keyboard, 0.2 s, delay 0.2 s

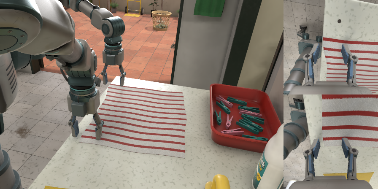R -135 440 516, 0 100 0, 99 0 -13, 56. L -92 437 832, 0 100 0, 99 0 -14, 56. Camera 463, 3 51 86, 100 -5 0

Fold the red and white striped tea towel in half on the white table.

R> f2 L> f1
